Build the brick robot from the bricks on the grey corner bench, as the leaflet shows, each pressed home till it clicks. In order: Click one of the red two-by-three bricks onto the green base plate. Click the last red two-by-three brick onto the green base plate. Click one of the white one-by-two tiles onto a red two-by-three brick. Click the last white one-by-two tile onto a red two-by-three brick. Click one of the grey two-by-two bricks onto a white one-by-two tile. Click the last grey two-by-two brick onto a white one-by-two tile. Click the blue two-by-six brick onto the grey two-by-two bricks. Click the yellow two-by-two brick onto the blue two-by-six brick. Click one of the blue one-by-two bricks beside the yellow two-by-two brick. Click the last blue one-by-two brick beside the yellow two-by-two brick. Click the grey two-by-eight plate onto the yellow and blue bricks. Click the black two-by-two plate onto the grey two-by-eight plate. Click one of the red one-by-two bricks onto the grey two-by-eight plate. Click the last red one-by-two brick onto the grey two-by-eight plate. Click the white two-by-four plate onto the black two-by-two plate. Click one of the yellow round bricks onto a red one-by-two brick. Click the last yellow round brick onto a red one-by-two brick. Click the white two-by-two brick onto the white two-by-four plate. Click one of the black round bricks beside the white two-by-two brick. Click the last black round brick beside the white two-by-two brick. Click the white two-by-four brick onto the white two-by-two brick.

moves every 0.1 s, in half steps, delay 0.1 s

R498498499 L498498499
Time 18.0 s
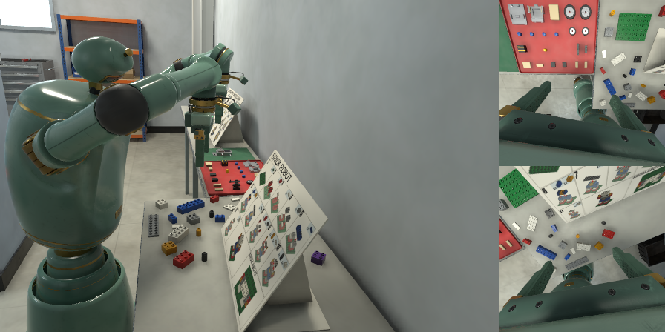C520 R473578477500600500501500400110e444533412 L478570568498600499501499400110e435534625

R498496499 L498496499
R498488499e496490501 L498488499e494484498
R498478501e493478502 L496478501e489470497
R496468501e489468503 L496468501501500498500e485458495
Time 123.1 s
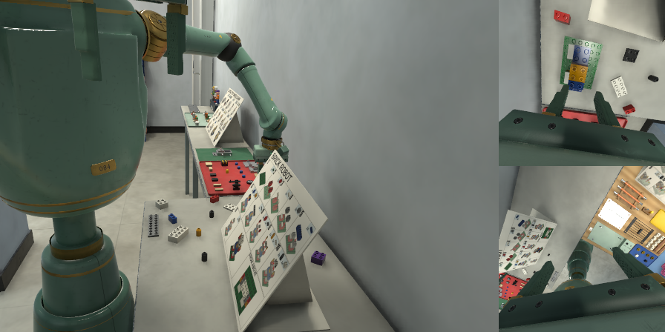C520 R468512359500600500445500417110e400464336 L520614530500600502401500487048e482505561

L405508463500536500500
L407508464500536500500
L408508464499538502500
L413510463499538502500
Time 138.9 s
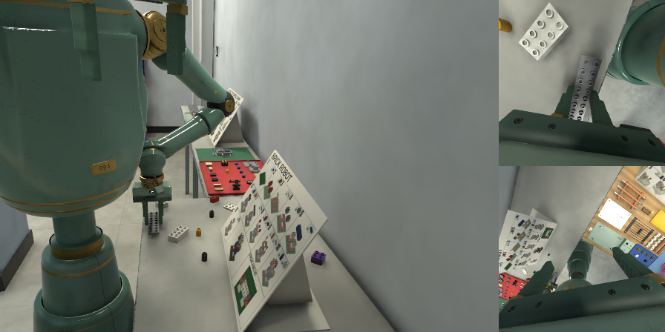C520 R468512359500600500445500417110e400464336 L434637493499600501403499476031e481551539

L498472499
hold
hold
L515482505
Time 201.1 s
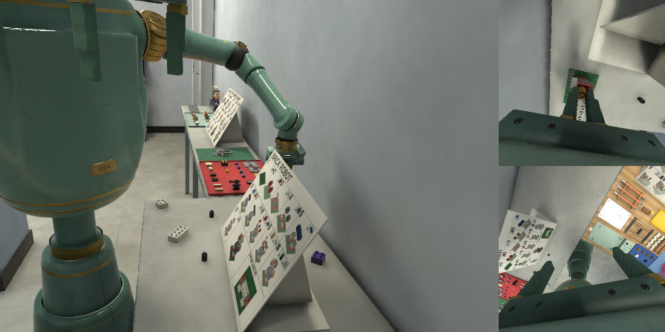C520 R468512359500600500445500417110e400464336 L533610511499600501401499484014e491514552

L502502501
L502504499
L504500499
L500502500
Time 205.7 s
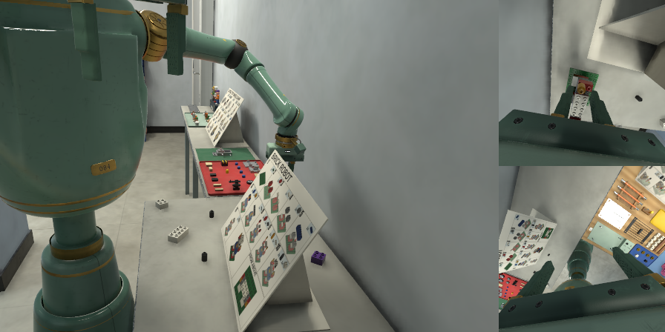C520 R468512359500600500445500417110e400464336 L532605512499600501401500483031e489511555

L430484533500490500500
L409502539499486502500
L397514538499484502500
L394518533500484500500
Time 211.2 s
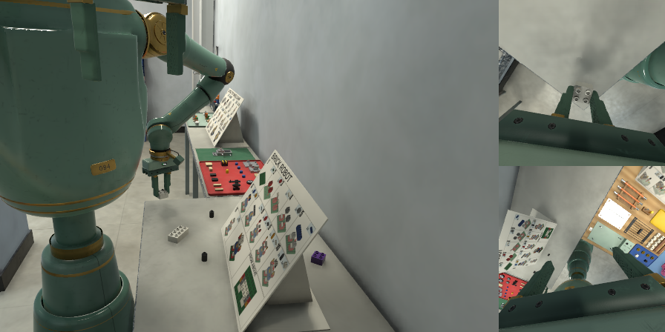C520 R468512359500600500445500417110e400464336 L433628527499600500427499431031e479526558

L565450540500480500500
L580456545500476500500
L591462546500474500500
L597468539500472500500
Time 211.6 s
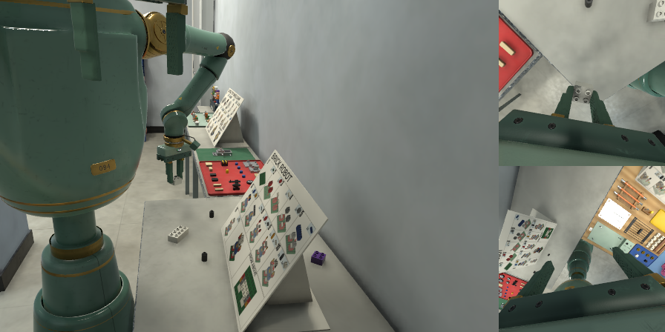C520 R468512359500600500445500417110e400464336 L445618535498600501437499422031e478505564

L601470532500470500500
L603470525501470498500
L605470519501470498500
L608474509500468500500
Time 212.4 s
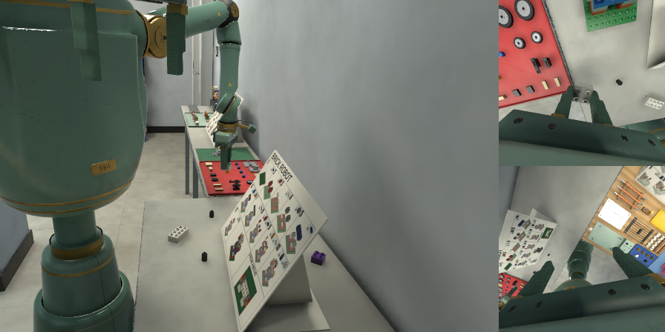C520 R468512359500600500445500417110e400464336 L489606543498600501476500403031e481481558

L606478467499470498500
L601478457498470499500
L594482451498472499500
L591490446500476500500
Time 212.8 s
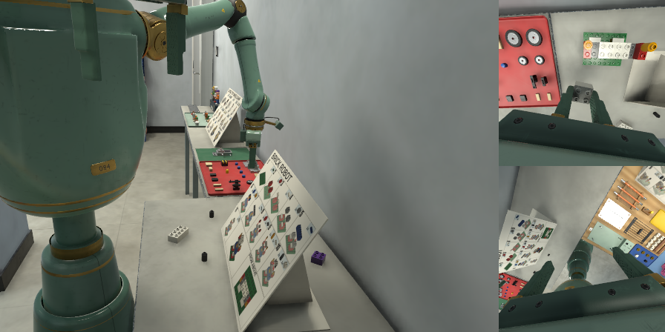C520 R468512359500600500445500417110e400464336 L514601535498600500501500400031e487483554

L584500444500480500500
L559518457500484500500
L530536476499490498500
L511544491
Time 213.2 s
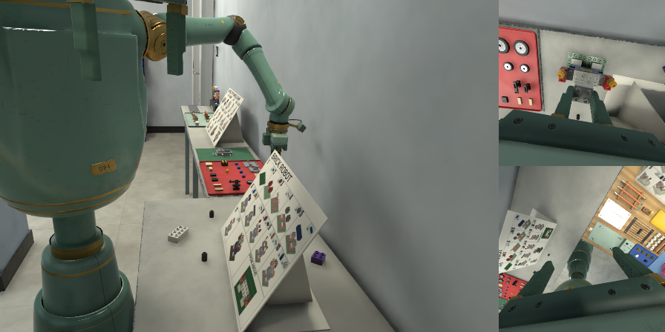C520 R468512359500600500445500417110e400464336 L529602525497600499513500401031e487497557

L503540497
L501528498501500498500
L498516499
hold
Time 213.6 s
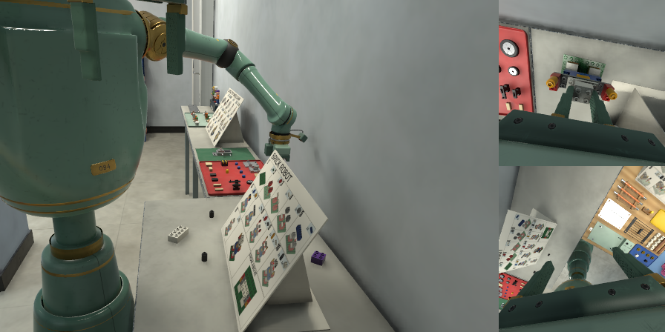C520 R468512359500600500445500417110e400464336 L530610524499600499515499401031e482513560

hold
hold
hold
L500500500
hold
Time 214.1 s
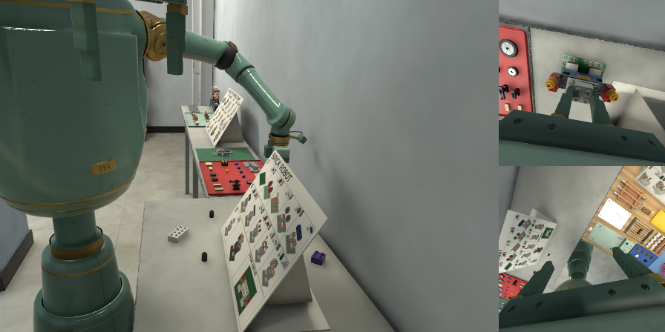C520 R468512359500600500445500417110e400464336 L530611524499600499515499401031e482514560

hold
hold
L498504499
L496510499
L495508496e491522502
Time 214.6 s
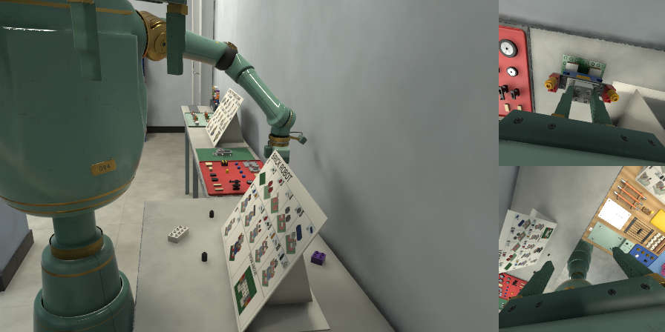C520 R468512359500600500445500417110e400464336 L530612524499600499515499401031e482515560

L497504495e494518500
L500502500
L500502506
L500502508
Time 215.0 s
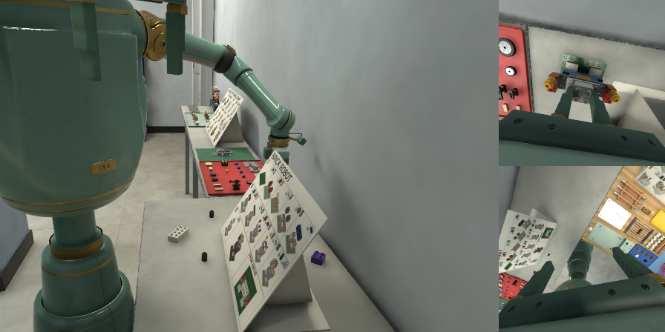C520 R468512359500600500445500417110e400464336 L530612524499600499515499401031e481517560

hold
hold
L499502504502500501500
hold
L499502502
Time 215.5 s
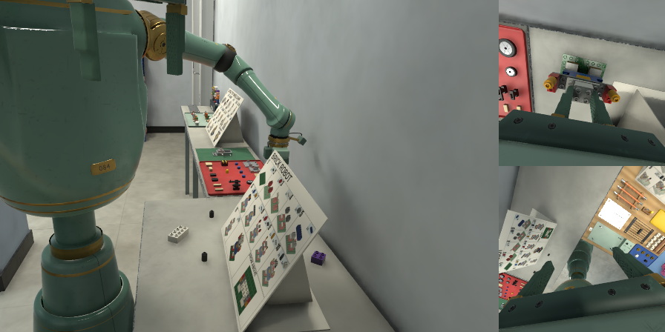C520 R468512359500600500445500417110e400464336 L530612524499600499515499401031e481517560

hold
hold
L498506499
L498510499
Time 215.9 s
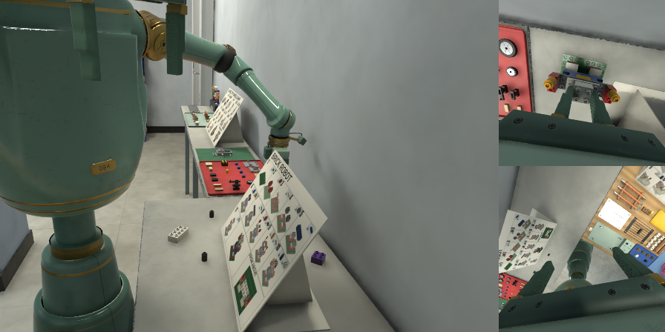C520 R468512359500600500445500417110e400464336 L530612524499600499515499401031e481517560

L498516499
L498520499
hold
hold
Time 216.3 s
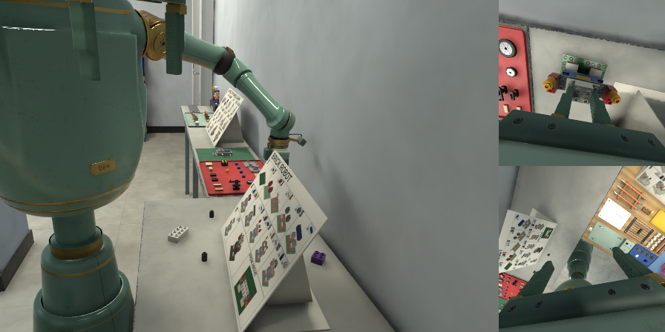C520 R468512359500600500445500417110e400464336 L530613524499600500515500401031e480519560

hold
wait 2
L498508501
L498500501499500502517
L498498501
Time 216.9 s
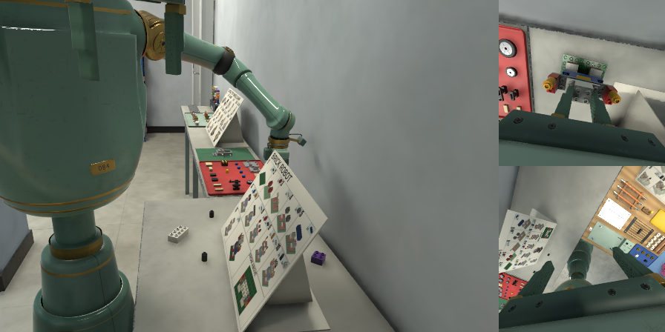C520 R468512359500600500445500417110e400464336 L530613524499600500515500401031e480518560

hold
L498498499
L500494500
L500478500
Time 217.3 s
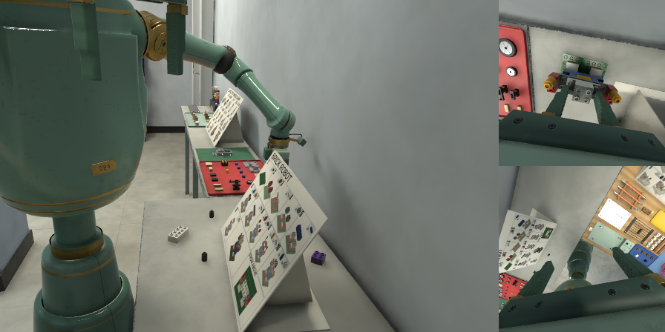C520 R468512359500600500445500417110e400464336 L529613524498600499515500401048e480518560

L498458499
L483454495500508500500
L461464490500520500500
L433490486500536500500
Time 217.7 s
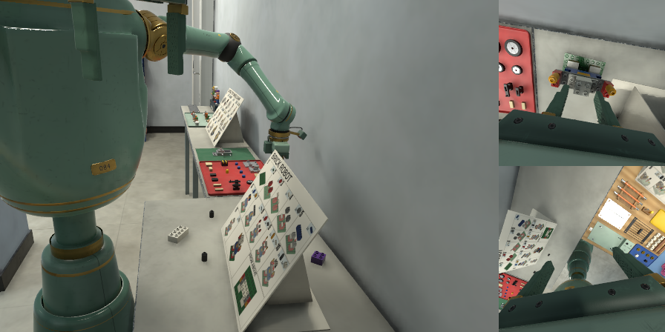C520 R468512359500600500445500417110e400464336 L527605524499600500511500401048e487498556

L409514483499550502484
L398530480498560501500
L398534480498564501500
L400536478500566500500
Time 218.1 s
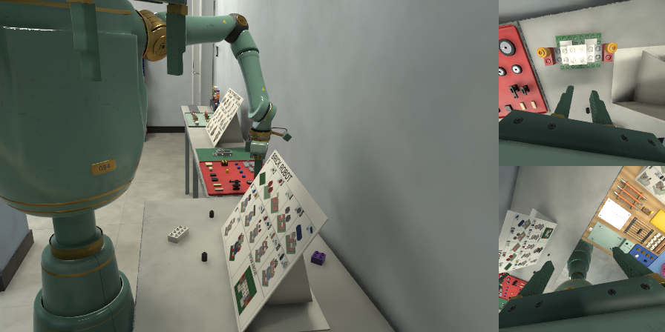C520 R468512359500600500445500417110e400464336 L511608521499600500480500402032e488493555

L404536478500566500500
L407538476500564500500
L412542480500562500500
L421546485500552500500
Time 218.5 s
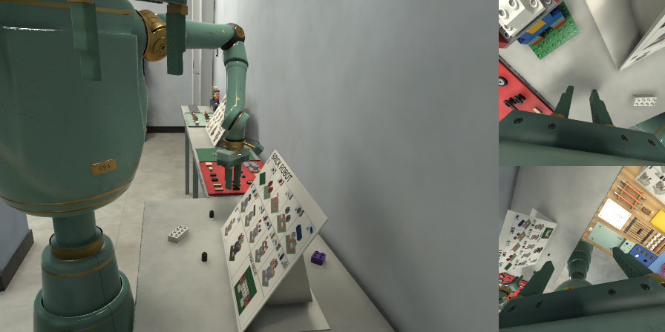C520 R468512359500600500445500417110e400464336 L488617515499600501433500426032e483506560

L436548489500542500500
L457544491500528500500
L478536496500518500500
L492520498500508500500
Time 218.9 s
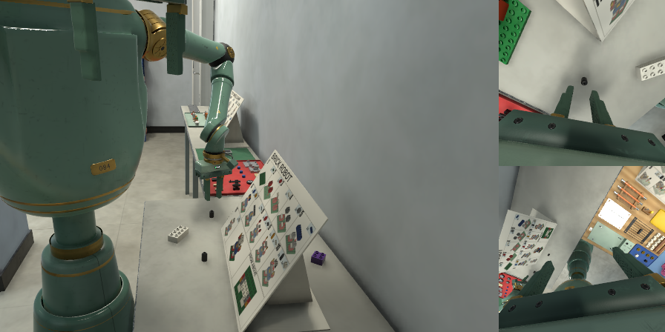C520 R468512359500600500445500417110e400464336 L477626513499600501415499447032e476519563

hold
hold
hold
hold
L501516502
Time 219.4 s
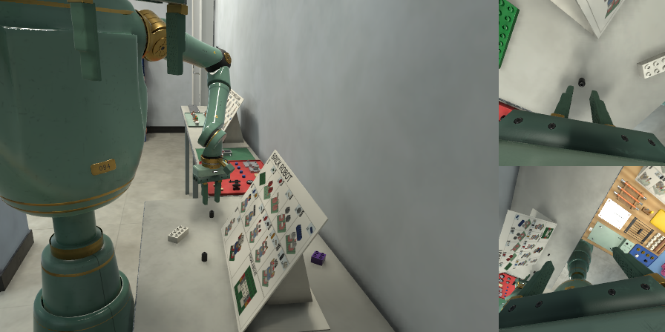C520 R468512359500600500445500417110e400464336 L476628513499600501414500449032e475520563

L501534504
L499544504
L499542502
L500532500
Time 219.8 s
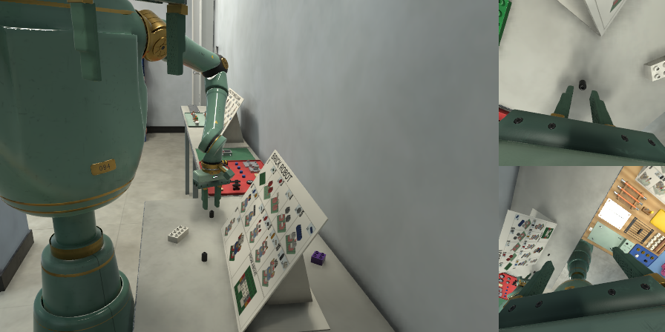C520 R468512359500600500445500417110e400464336 L476634514499600501414499449032e472526563

L500518500
L500506500
hold
hold
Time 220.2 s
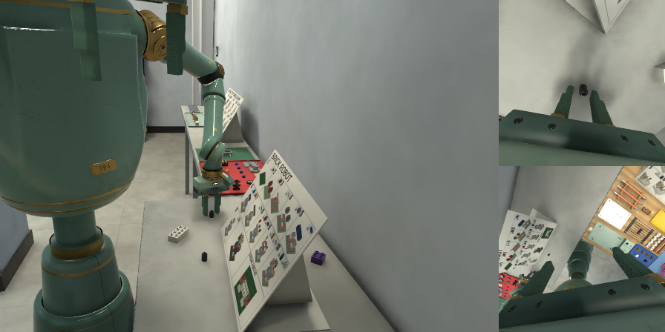C520 R468512359500600500445500417110e400464336 L477638514499600501414499449032e470530562

L500500500500500500468
hold
hold
hold
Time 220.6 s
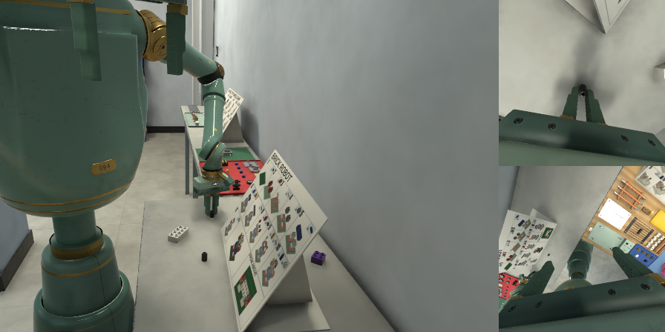C520 R468512359500600500445500417110e400464336 L477639514499600501414499449015e470530562

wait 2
L498484501
L498468501
L500458500
L501458498
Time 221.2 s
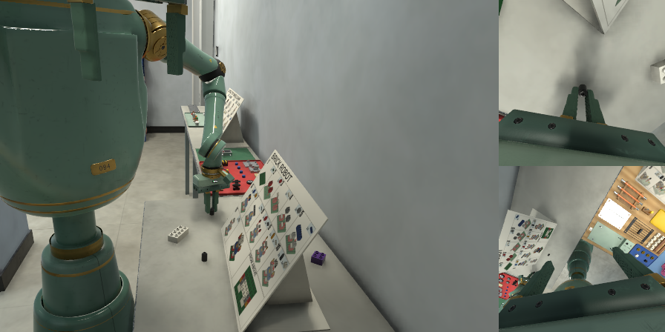C520 R468512359500600500445500417110e400464336 L476635514499600501414500449014e471527563

L501472498
L500488500
hold
hold
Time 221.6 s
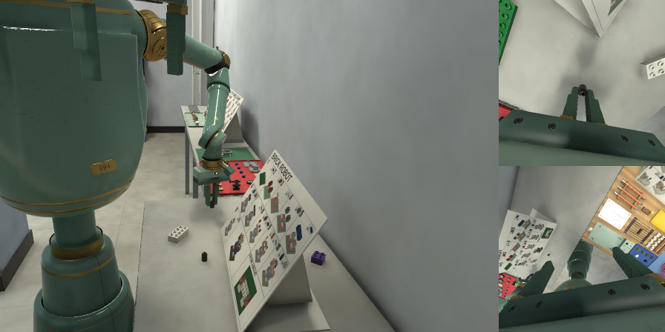C520 R468512359500600500445500417110e400464336 L477629514499600501414499449014e474521563

hold
L507478498500504500500
L518456495500506500500
L547440491500512500500
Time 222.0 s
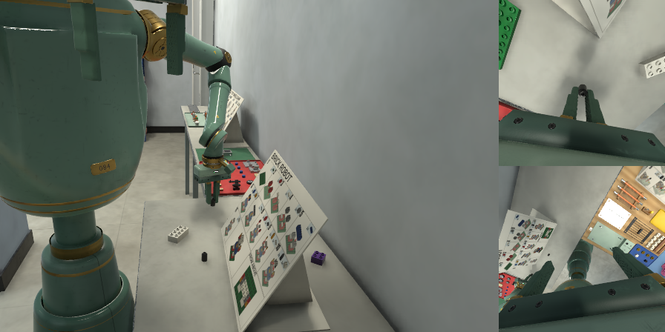C520 R468512359500600500445500417110e400464336 L478626514499600501413500451014e475520563

L574436491500514500500
L594438501500518500500
L600446513499520502500
L603452525500520500500
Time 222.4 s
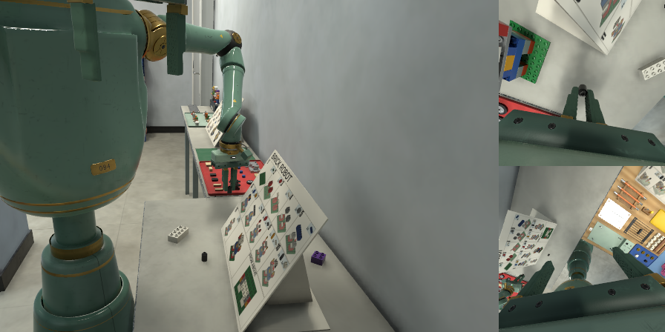C520 R468512359500600500445500417110e400464336 L496613514499600501407499463014e485502558

L603454533500520500500e527434473
L598458544500520500500e523440471
L595462551500520500500e511458483
L589468560501520498500e499480498
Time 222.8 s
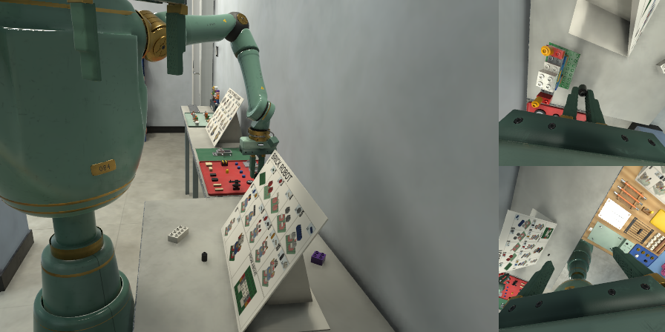C520 R468512359500600500445500417110e400464336 L517604522499600501403499476014e489490553

L577480563501518498500
L552508551500512500500
L528534531500506500500
L510546516
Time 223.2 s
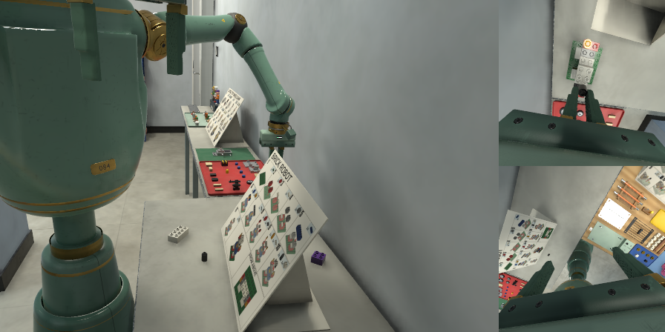C520 R468512359500600500445500417110e400464336 L529604532499600501401499485014e487496556

L502544507
L499528504
L498514501
L498506499
